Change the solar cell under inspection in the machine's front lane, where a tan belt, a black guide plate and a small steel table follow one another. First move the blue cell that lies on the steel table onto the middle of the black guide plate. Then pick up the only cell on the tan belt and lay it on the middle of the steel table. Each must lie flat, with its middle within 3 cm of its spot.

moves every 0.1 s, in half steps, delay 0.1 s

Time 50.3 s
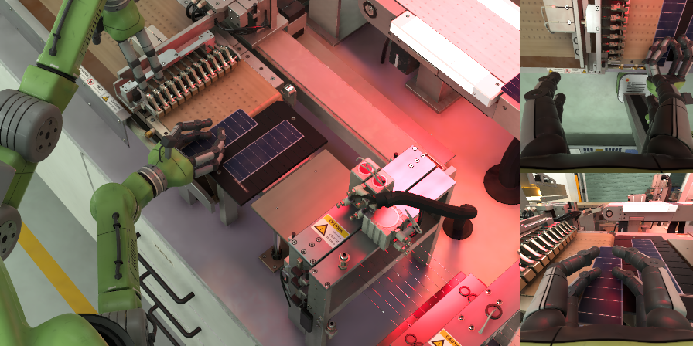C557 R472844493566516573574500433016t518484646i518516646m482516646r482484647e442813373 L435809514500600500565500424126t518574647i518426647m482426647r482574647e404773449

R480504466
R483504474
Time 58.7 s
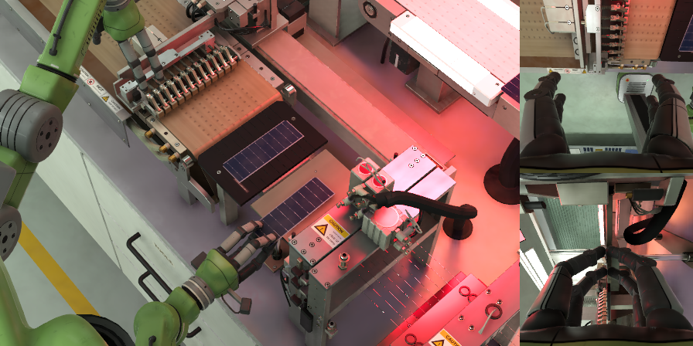C557 R497851442572500570500600500000t518492646i518507647m482509646r482494647e448828324 L435809514500600500565500424126t518574647i518426647m482426647r482574647e404773449

Rt500494500i500507500m500506500r500493500
Rt500494500i500507500m500506500r500491500
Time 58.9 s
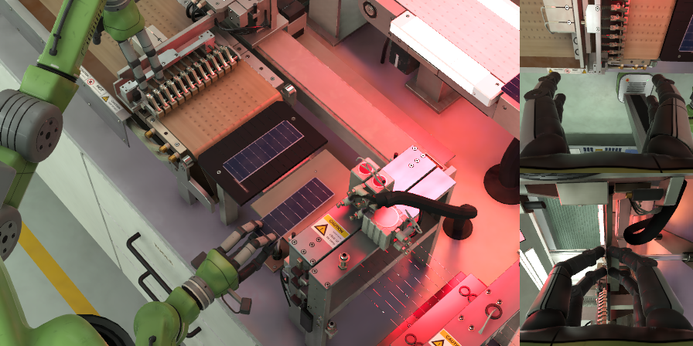C557 R497851442572500570500600500002t518491646i518508647m482510646r482493647e448828324 L435809514500600500565500424126t518574647i518426647m482426647r482574647e404773449

Rt500495500i500506500
hold
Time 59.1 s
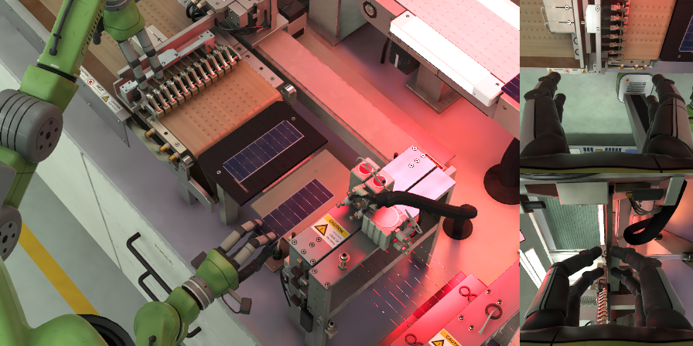C557 R497851442572500570500600500011t518486646i518513647m482514646r482487647e448828324 L435809515500600500565500424126t518574647i518426647m482426647r482574647e404773449

Ri500502500
hold
hold
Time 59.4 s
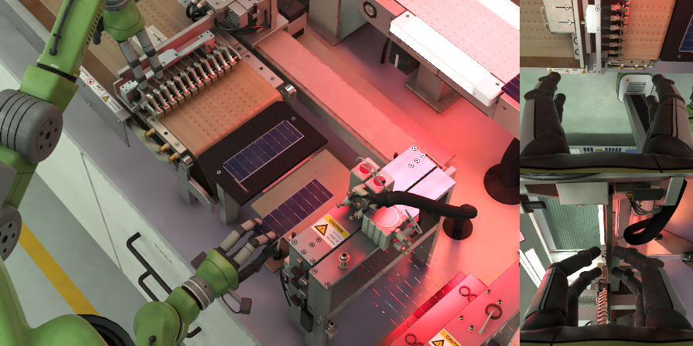C557 R497851442572500570500600500015t518485646i518515647m482515646r482484647e448828324 L435809514500600500565500424126t518574647i518426647m482426647r482574647e404773449

R491498489
R480498479
